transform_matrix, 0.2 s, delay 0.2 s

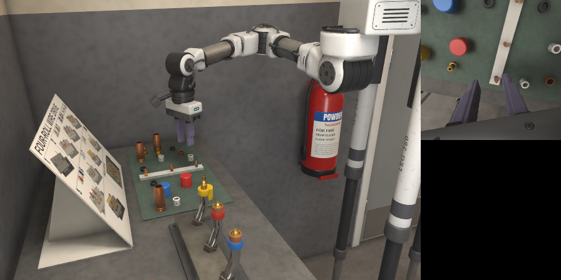R 663 -55 114, 0 0 -100, 73 -68 0, 32. Base. Camera 534 868 494, 5 -92 -38, -100 -5 -3
matrix: 0.684 0.729 -0.003 0.663 0.729 -0.684 0.003 -0.055 0.000 -0.004 -1.000 0.114; gripper: 0.032
base: 0.000 0.000 0.000

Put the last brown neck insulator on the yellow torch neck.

matrix: 0.685 0.729 -0.001 0.689 0.729 -0.685 -0.001 -0.146 -0.002 0.000 -1.000 0.084
